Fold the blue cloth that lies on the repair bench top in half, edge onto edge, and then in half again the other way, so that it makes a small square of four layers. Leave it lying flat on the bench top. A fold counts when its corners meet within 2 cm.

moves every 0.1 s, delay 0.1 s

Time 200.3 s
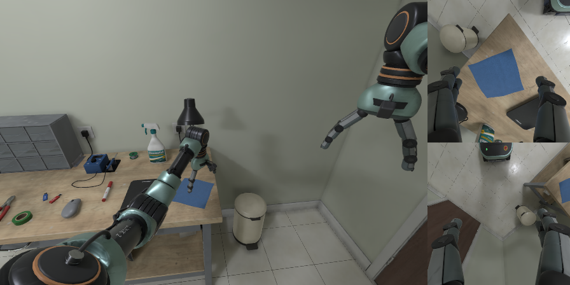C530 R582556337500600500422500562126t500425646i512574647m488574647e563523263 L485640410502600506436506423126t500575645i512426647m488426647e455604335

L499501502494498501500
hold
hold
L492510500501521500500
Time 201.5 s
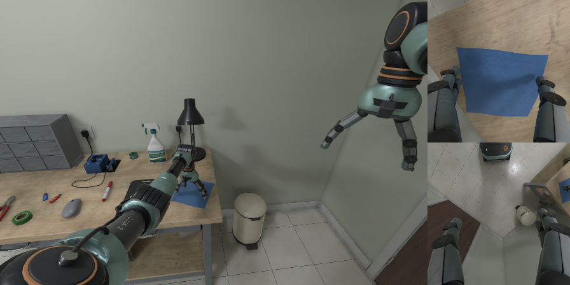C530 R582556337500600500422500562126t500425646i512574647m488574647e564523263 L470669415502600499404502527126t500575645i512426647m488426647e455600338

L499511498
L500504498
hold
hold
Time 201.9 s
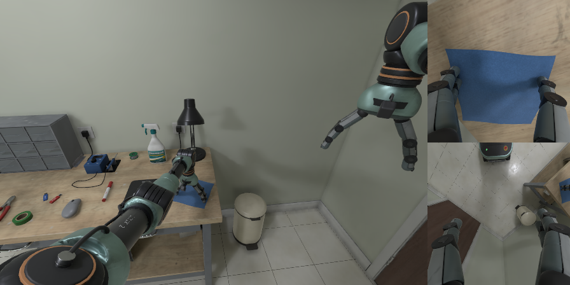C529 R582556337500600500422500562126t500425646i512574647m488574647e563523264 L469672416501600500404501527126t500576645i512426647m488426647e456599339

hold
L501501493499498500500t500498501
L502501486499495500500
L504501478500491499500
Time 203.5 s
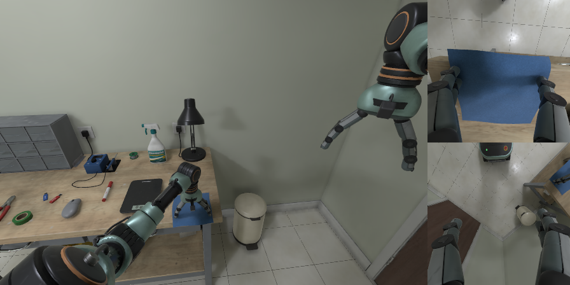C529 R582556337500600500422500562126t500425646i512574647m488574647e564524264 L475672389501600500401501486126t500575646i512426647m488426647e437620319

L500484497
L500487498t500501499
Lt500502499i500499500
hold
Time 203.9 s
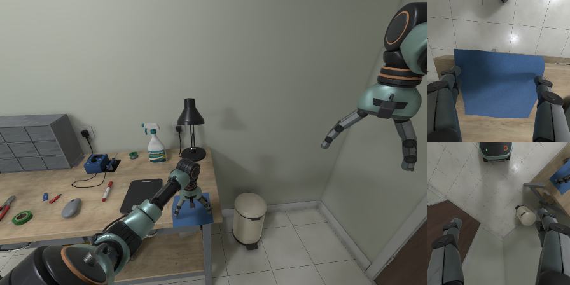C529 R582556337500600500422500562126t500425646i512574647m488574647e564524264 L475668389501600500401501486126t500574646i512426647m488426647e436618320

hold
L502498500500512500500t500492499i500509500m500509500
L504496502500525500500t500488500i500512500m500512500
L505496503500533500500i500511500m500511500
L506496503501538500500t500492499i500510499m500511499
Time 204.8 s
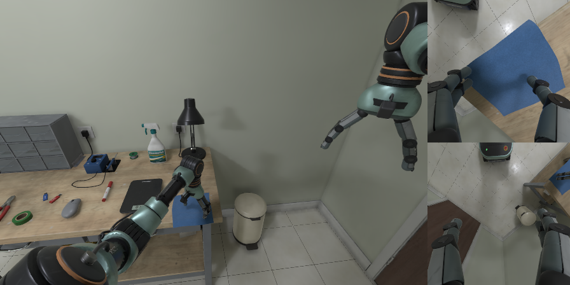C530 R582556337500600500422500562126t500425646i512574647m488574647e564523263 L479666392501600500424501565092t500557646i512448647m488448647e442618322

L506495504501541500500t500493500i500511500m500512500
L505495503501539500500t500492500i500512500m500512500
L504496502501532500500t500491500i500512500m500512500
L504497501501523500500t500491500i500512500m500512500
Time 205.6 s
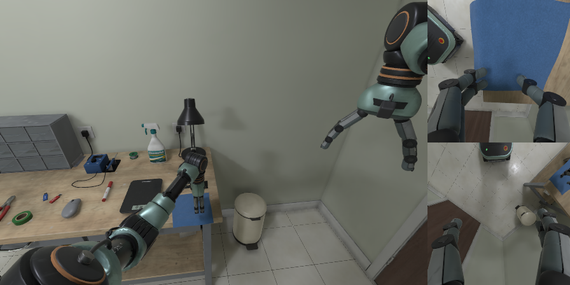C530 R582556337500600500422500562126t500425646i512574647m488574647e564523263 L482664394501600500489500599045t500538646i512475647m488476647e446617324

Lt500487500
Lt500497499i500504499m500504499
Lt500489496i500510497m500510497
L500499497502500501500t500499500i500497500m500497500
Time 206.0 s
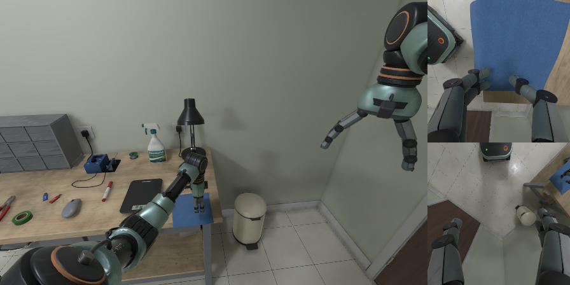C530 R582556337500600500422500562126t500425646i512574647m488574647e564523263 L482664394501600500488500599030t500526646i512479646m488479646e446617324

L501498490510500502500
L502498482518500502500
L502498476523500502500
R499499495 L503498474526500503500t500501500
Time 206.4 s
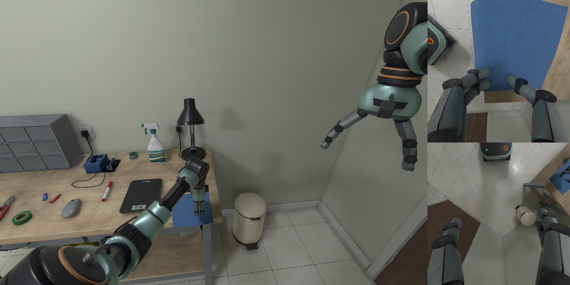C530 R582556337500600500422500562126t500425646i512574647m488574647e563523263 L482664390498598519489481598031t500525646i512477647m488477646e436624313

L504501474527500503500
L504505476528500503500
L503511479529500503500
L502516483529499503500
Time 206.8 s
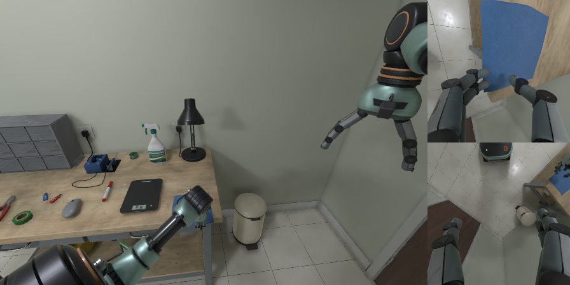C529 R582556337500600500422500562126t500425646i512574647m488574647e564523264 L484666381494582557490443581032t500526646i512476647m488476647e433635288

L501520486528499504500
L501522489526500504500
L501522493523500503500
L501516502515500502500
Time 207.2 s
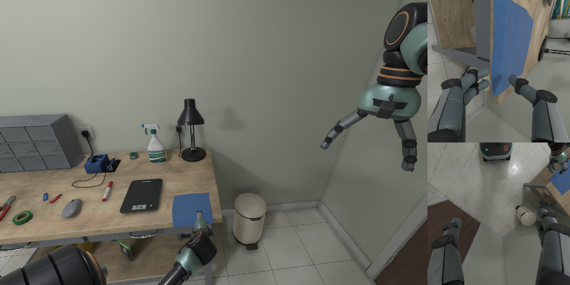C529 R582556337500600500422500562126t500425646i512574647m488574647e564523264 L484674376490553584493415553033t500526646i512476647m488476647e440639265

L500509510
L498503515
L497500513
L498499509
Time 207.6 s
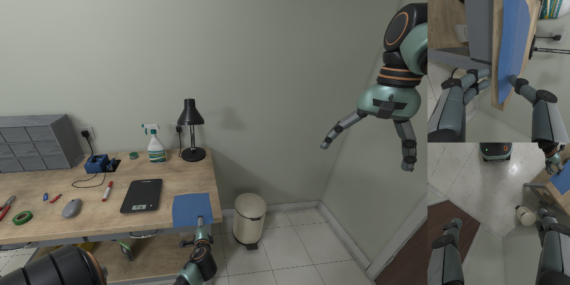C529 R582556337500600500422500562126t500425646i512574647m488574647e564523264 L484678381490545589494411545033t500526646i512476647m488476647e441639268

L499500504
L500501502
L501501500
hold
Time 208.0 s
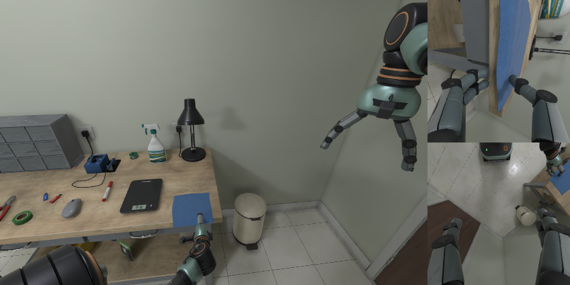C529 R582556337500600500422500562126t500425646i512574647m488574647e564523264 L484679383490545589494411545033t500526646i512476647m488476647e441639270

hold
hold
Lt500499500
hold
L499500499t500498499
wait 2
L500500499
Lt500497500
Lt500499500i500504500m500503500
L500499499499501500500i500505500m500505500
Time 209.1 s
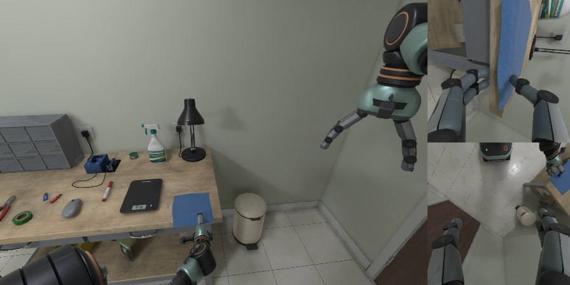C529 R582556337500600500422500562126t500425646i512574647m488574647e564523264 L484679383490545589494411545034t500527646i512476647m488476647e441639270

L500498500498501500500t500499500i500505500
L500497500497500499500t500499500i500505500m500505500
L500496500496499499500i500505500m500505500
L500496500495500500500i500505500m500505500
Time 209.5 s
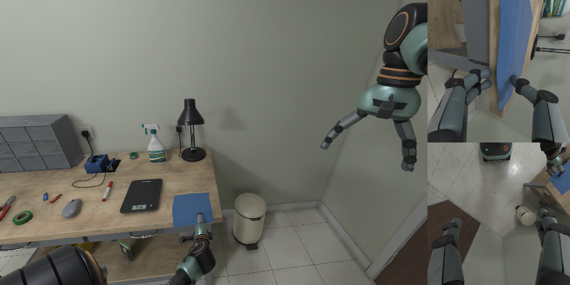C529 R582556337500600500422500562126t500425646i512574647m488574647e564523264 L484679383490548587494413548028t500527646i512482647m488481647e440639271

L500496500495500500500i500505500m500505500
L500495500495500499500i500505500m500505500
L500494500494500499500i500505500m500505500
L500494500492500499500i500501500m500505500
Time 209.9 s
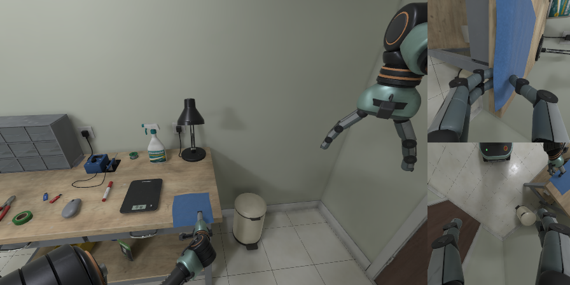C529 R582556337500600500422500562126t500425646i512574647m488574647e564523264 L484678383490556583493417555023t500527646i512487647m488487647e438639274

L500494501490500499500t500498499i500502499m500501499
L500494501487500498500t500494498i500504498m500503498
L500494501485500498500t500493498i500505498m500504498
L500494501482500498500t500494499
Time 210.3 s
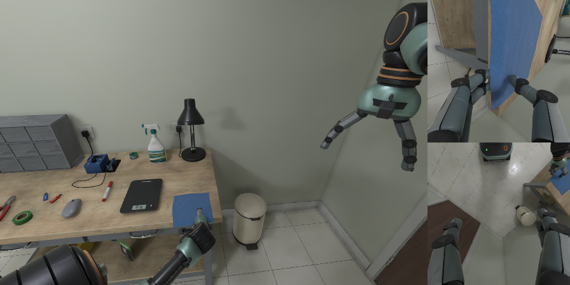C529 R582556337500600500422500562126t500425646i512574647m488574647e564523264 L484676384492569572491427568016t500523644i512490646m488490646e436637282

L500493501478500498500t500501501i500500501m500500501
L499493502476500497500t500499501i500502501m500502501
L499493503475501497500t500498501i500502501
L500494503475501497500t500497501i500504501m500504501
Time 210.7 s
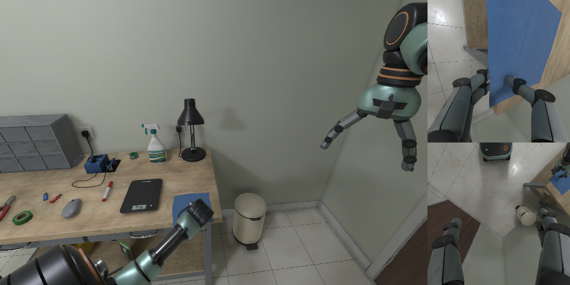C529 R582556337500600500422500562126t500425646i512574647m488574647e564523264 L483674384495589546489454588012t500521645i512492646m488492646e435631300

L500493504475500497500t500497501i500499500m500499500
L500493504475500497500t500496501
L500495504476500497500t500495500
L500497502484500498500t500494500
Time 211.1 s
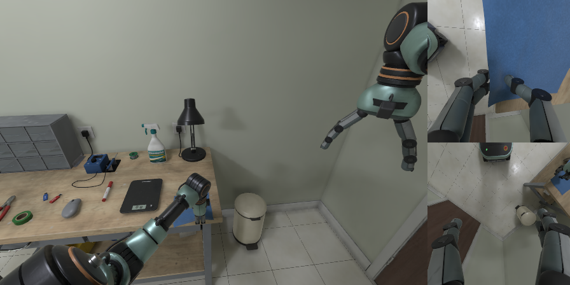C529 R582556337500600500422500562126t500425646i512574647m488574647e564523264 L483672385499600510489490599008t500517646i512492647m488492646e441624315

Lt500494500
L500499498t500494500
L500499498500500500500t500494500
L500500499t500494500
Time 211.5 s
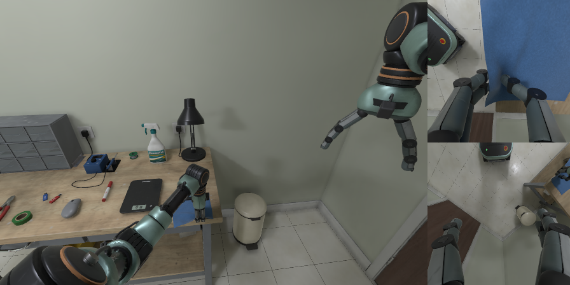C530 R582556337500600500422500562126t500425646i512574647m488574647e563523263 L483672385500600500489500599001t500510646i512491647m488491646e443622317

Lt500494500
Lt500494500
Lt500497498i500502499m500502499
Lt500495497i500506498m500505498
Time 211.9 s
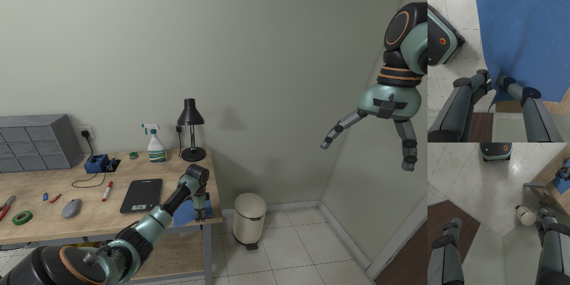C529 R582556337500600500422500562126t500425646i512574647m488574647e563523263 L483672386500600500489500599000t500504646i512491647m488491646e443622317

Lt500493496i500508498m500507498
Li500507498
hold
hold
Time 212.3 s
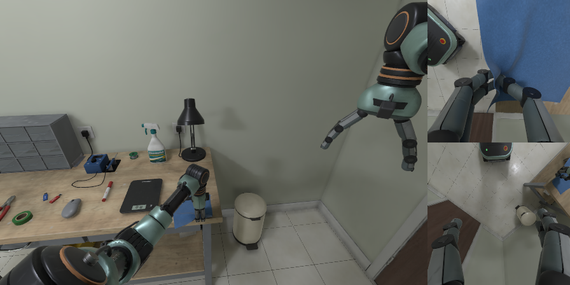C529 R582556337500600500422500562126t500425646i512574647m488574647e563523263 L483672386500600500489500599000t500504645i512493647m488493646e443622317

L499498502493500499500
L499497506485500498500
L499496508482500498500
L500494508482500498500
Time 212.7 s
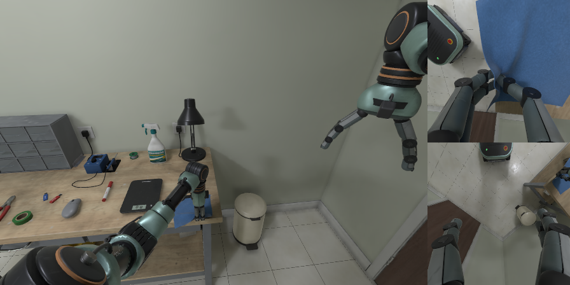C529 R582556337500600500422500562126t500425646i512574647m488574647e564523263 L483671388503598482489519598000t500504645i512493647m488493646e450616325

L500492508486500499500
L500491507490500499500
L499492507
L499493508
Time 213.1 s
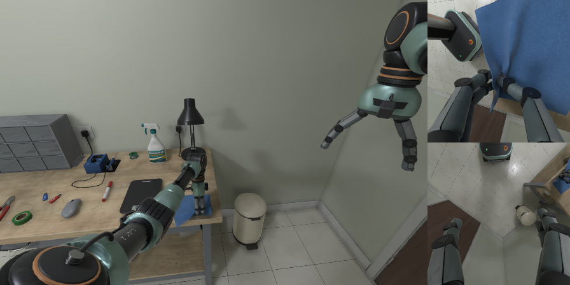C530 R582556337500600500422500562126t500425646i512574647m488574647e563523263 L483669391505594466489534593000t500504645i512493647m488493646e459605334

L499494510502500501500
L499495512504500501500
L499496513505500500500
L499497514505500501500
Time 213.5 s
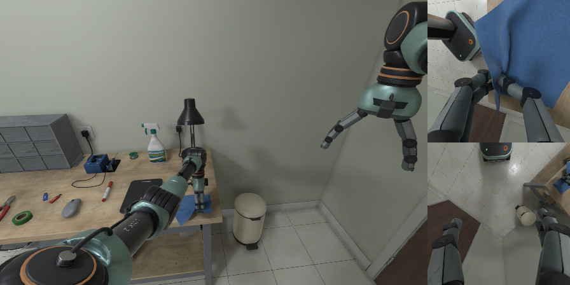C530 R582556337500600500422500562126t500425646i512574647m488574647e563523263 L483667396504595469489531594000t500504645i512493647m488493646e462599337

L499497514507500501500
L499497513508500501500
L498498507506500501500
L500498501
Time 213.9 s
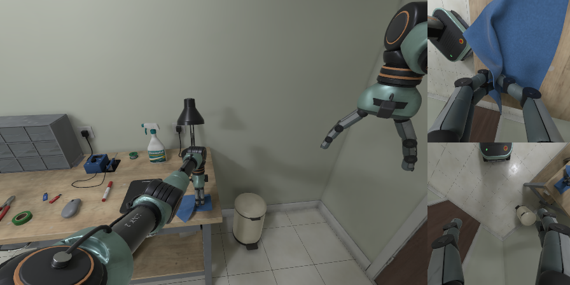C530 R582556337500600500422500562126t500425646i512574647m488574647e563523263 L482667403503598478489522597000t500504645i512493647m488493646e463597338

hold
hold
hold
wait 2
L500497496
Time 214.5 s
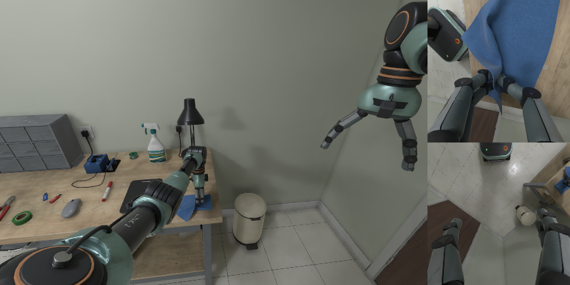C530 R582556337500600500422500562126t500425646i512574647m488574647e563523263 L482667404503598479489521597000t500504645i512493647m488493646e463597338

hold
L499498497
hold
hold
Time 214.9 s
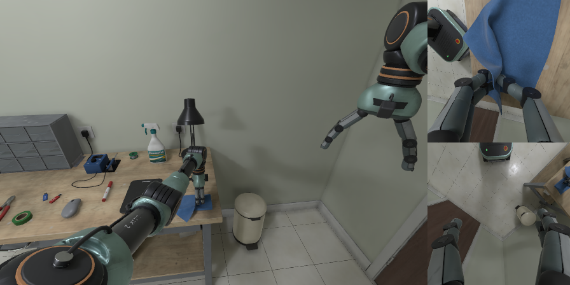C530 R582556337500600500422500562126t500425646i512574647m488574647e563523263 L482667403503598479489521597000t500504645i512493647m488493646e462598338

hold
hold
L500499503504500500500
L500500509508500501500
L499502510508501501500
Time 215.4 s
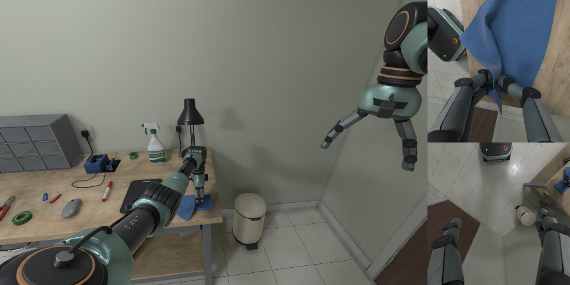C530 R582556337500600500422500562126t500425646i512574647m488574647e563523263 L482667406502599485489515598000t500504645i512493647m488493646e462600337

L500504510506501500500
L500506508505501500500
L500506505504500501500
L500503502
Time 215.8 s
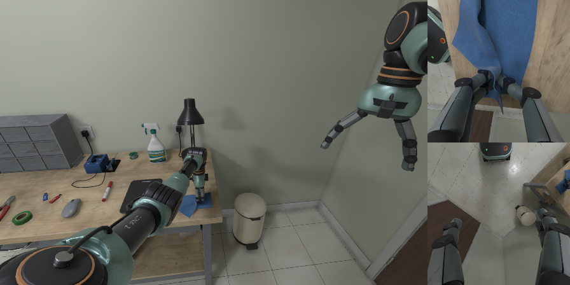C530 R582556337500600500422500562126t500425646i512574647m488574647e563523263 L482670410501600492490508599000t500504645i512493647m488493646e463598338

L500499499501500500500
L500498497
hold
hold
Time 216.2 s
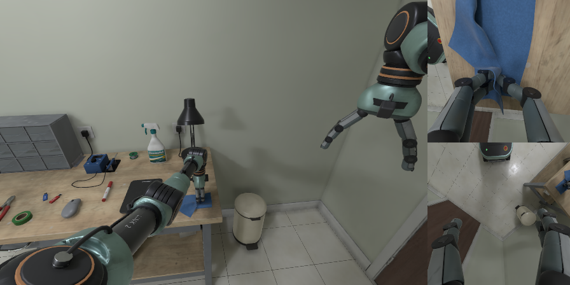C530 R582556337500600500422500562126t500425646i512574647m488574647e563523263 L482670411501600493490507599000t500504645i512493647m488493646e463598338

L500498502504502500500
L500498505508504501500
hold
L499498499502501500500
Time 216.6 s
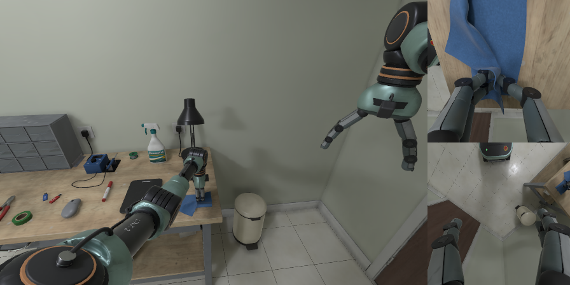C530 R582556337500600500422500562126t500425646i512574647m488574647e563523263 L482670413500600499494501600000t500504645i512493647m488493646e461602336

hold
hold
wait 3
L499499499
hold
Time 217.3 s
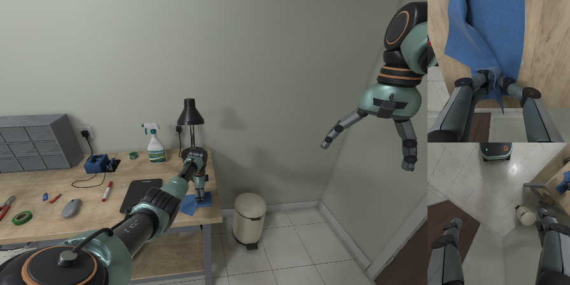C530 R582556337500600500422500562126t500425646i512574647m488574647e563523263 L482670413500600500494500600000t500504645i512493647m488493646e461602336

L500498498
hold
hold
hold
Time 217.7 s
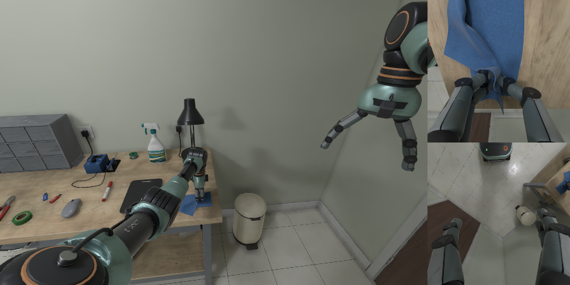C530 R582556337500600500422500562126t500425646i512574647m488574647e563523263 L482671413500600500494500600000t500504645i512493647m488493646e461602336

Lt500496497i500503498m500502498
L500498499t500509500i500492500m500491500
Lt500524501i500479501m500479501
Lt500524501i500479501m500475501
Lt500522500i500481500
hold
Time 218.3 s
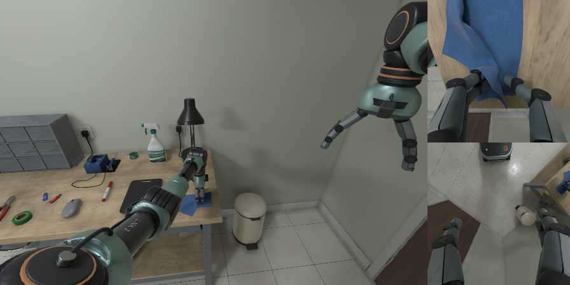C530 R582556337500600500422500562126t500425646i512574647m488574647e563523263 L482670413500600500494500600038t500528646i512473647m488471647e462601336

hold
hold
hold
hold
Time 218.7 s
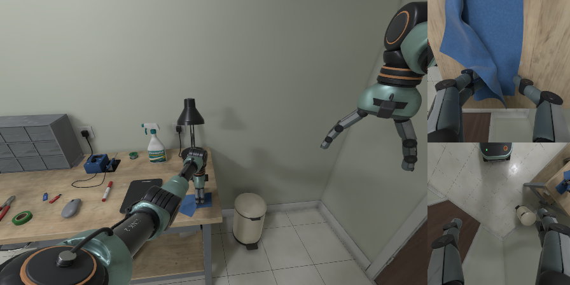C530 R582556337500600500422500562126t500425646i512574647m488574647e563523263 L482671413500600500494500600049t500534645i512468647m488467647e462601336

L500498499
L500498501
L500498503501500500500
L500497504503500500500
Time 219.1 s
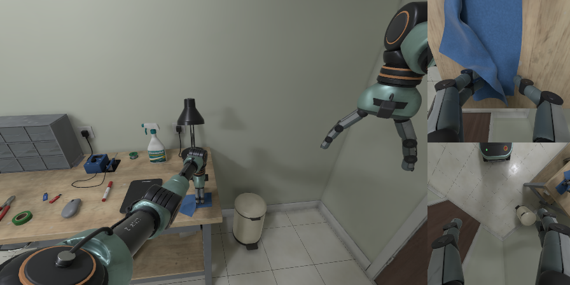C530 R582556337500600500422500562126t500425646i512574647m488574647e563523263 L482671414501600500494500600050t500534645i512467647m488467647e463599337

L499496505505500500500
L498496507505500501500
L499493508505500501500
L501489506505500500500
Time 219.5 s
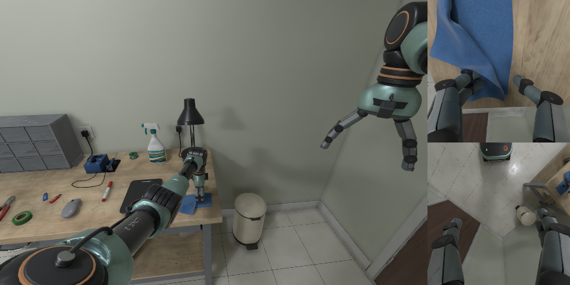C530 R582556337500600500422500562126t500425646i512574647m488574647e563523263 L482670418500600506494494600050t500534645i512467647m488467647e463599337

L500486503503497500500
L499482501501491500500
L498478494499484500500
L495474485497478499500
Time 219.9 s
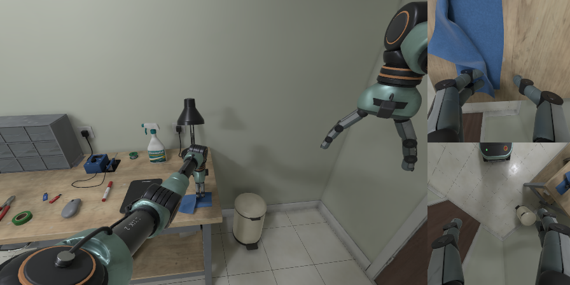C530 R582556337500600500422500562126t500425646i512574647m488574647e563523263 L481664420499600509485491598050t500534645i512467647m488467647e461601337

L490478476497475499500
L487488468497473499500
L485495463496473498500
L485496463496473497500
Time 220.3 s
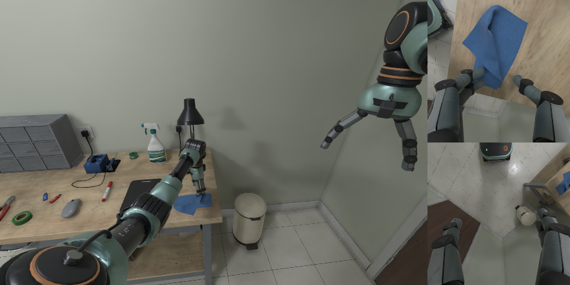C530 R582556337500600500422500562126t500425646i512574647m488574647e563523263 L477656409498600505449495586050t500534645i512467647m488467647e449609331

L486496467497476498500
L489497472497480498500
L493498481498486498500
hold
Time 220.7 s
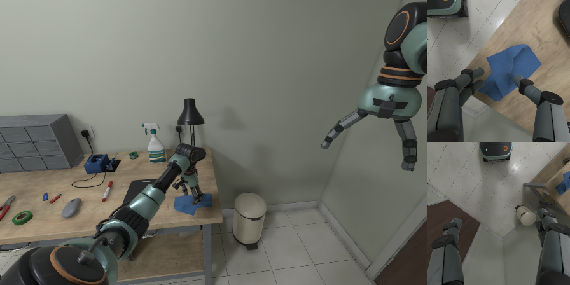C529 R582556337500600500422500562126t500425646i512574647m488574647e564523263 L472655396500600501424500564050t500534645i512467647m488467647e436613326

hold
hold
L500499498
L500499499500499500500t500504500i500496500m500496500
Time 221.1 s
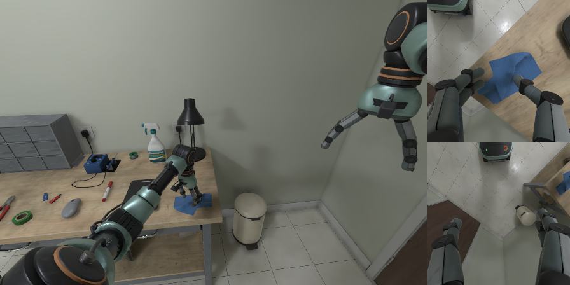C530 R582556337500600500422500562126t500425646i512574647m488574647e564523263 L471655395501600500422501562050t500534645i512467647m488467647e435612325

L501502504500491500500t500512500i500487500m500487500
L503506510500483500500t500520500i500479500m500480500
L504508512500480500500t500521500i500478500m500479500
L504507513500480500500
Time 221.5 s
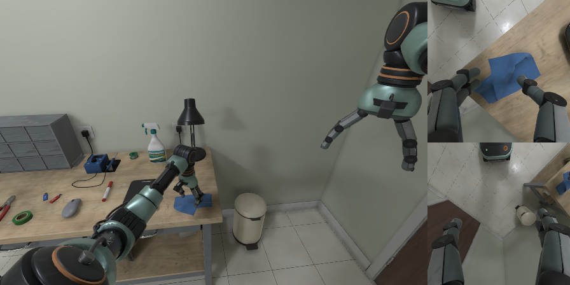C530 R582556337500600500422500562126t500425646i512574647m488574647e564523263 L472658399501600500411501545085t500552646i512449647m488449647e440612327

L504507513500479500500
L503507513501479500500
L503508512501479500500
L503508512500479500500
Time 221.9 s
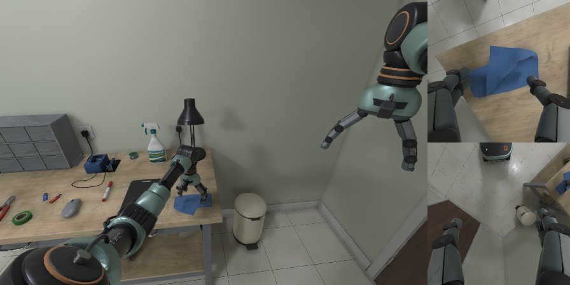C530 R582556337500600500422500562126t500425646i512574647m488574647e563523263 L474662405501600500402501518099t500559646i512442647m488443647e447610330

L504507512500480500500
L504506511501481500500
L502503506501488500500
hold
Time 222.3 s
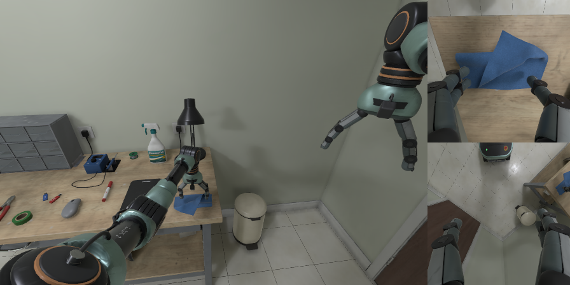C530 R582556337500600500422500562126t500425646i512574647m488574647e563523263 L475665410501600500401501489099t500559646i512442647m488443647e452606333

hold
L499498498
L499499498
L500504499
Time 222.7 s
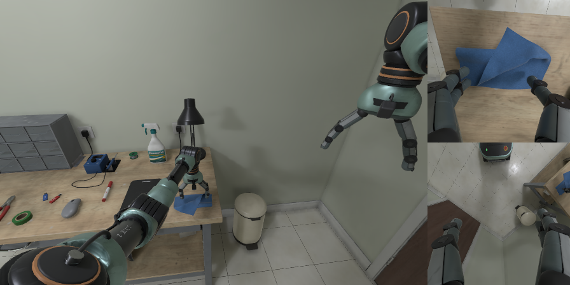C530 R582556337500600500422500562126t500425646i512574647m488574647e563523263 L475665411501600500401501488099t500559646i512442647m488443647e452606333

L500509499
L501510498
L500510498
L500508498
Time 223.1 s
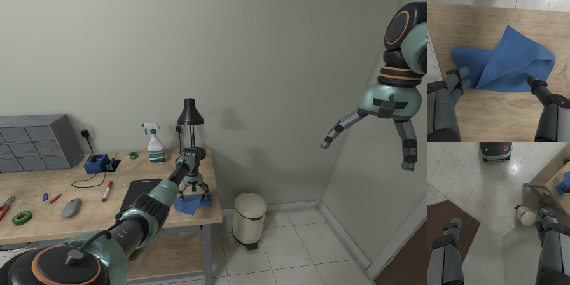C530 R582556337500600500422500562126t500425646i512574647m488574647e563523263 L475670411501600500401501488099t500559646i512442647m488443647e454606333

L500506498
hold
hold
hold
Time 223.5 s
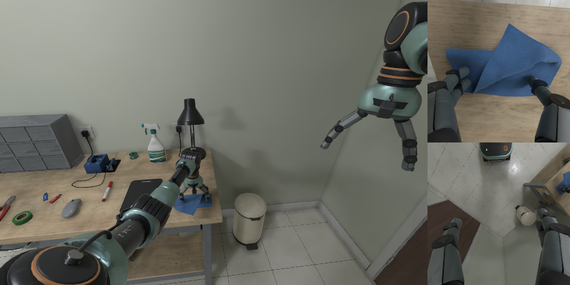C529 R582556337500600500422500562126t500425646i512574647m488574647e563523264 L475672411501600500401501488100t500559646i512442647m488442647e454606334

hold
L501501494500503500500
L503500489500506500500m500499500
L505500483500509500500i500501500
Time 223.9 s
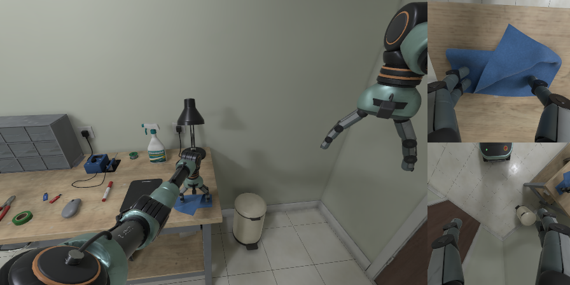C530 R582556337500600500422500562126t500425646i512574647m488574647e563523263 L476672409501600501400501492100t500559645i512442647m488442647e453608332

L506500478500512500500
L506500478500512500500
L505500481499511500500
L504500485499508500500
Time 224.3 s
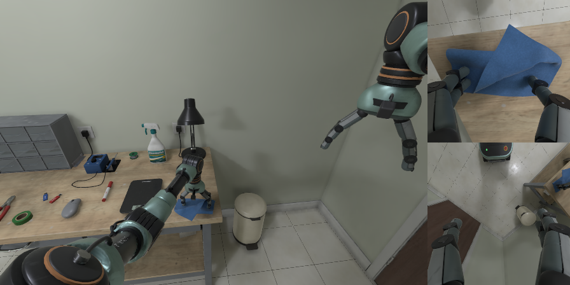C529 R582556337500600500422500562126t500425646i512574647m488574647e564523263 L478672402501600501400501509100t500559645i512442647m488442647e449614327

L503500489499506500500
L501499494
L500496496500501500500
L500489498
